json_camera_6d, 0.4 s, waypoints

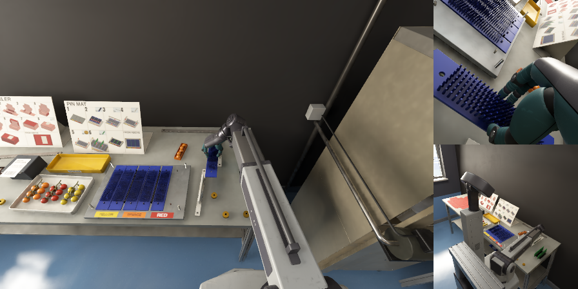R -23 53 955, 1 70 72, -100 -3 4, 38, tips 16 18 122, 23 71 123, 6 71 123, -8 29 65, -17 31 56. Base. Head 1 46. Camera 832, 0 -70 -72
{"arm": {"position": [-0.023, 0.053, 0.955], "rotation": [-0.049, 0.715, -0.697, -0.999, -0.028, 0.042], "gripper": 0.038, "thumb": [0.016, 0.018, 0.122], "index": [0.023, 0.071, 0.123], "middle": [0.006, 0.071, 0.123], "ring": [-0.008, 0.029, 0.065], "little": [-0.017, 0.031, 0.056]}, "base": [0.000, 0.000, 0.000], "head": [0.025, 0.800]}

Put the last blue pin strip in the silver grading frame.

{"arm": {"position": [-0.150, 0.129, 0.880], "rotation": [-0.022, 0.713, -0.701, -1.000, -0.006, 0.024], "gripper": 0.023, "thumb": [0.017, 0.037, 0.117], "index": [0.022, 0.061, 0.121], "middle": [0.006, 0.061, 0.120], "ring": [-0.008, 0.029, 0.063], "little": [-0.016, 0.031, 0.057]}, "base": [0.000, 0.000, 0.000], "head": [0.027, 0.800]}
